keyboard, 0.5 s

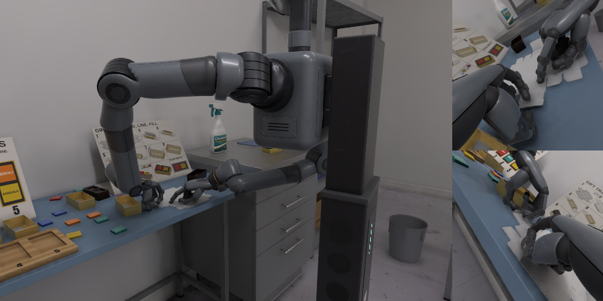R -152 443 1071, -36 93 8, -92 -36 16, 0, tips 35 77 94, 30 110 120, 6 41 64, -13 37 60. L -266 426 1037, 14 97 18, -25 21 -95, 8, tips 17 -29 107, 25 -63 108, 6 -44 75, -13 -41 66. Base. Camera 1229, 0 21 98, 100 2 0

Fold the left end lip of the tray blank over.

L> x8 thumb 0 -4 1 index 0 4 1 middle 0 0 2 ring 0 0 2
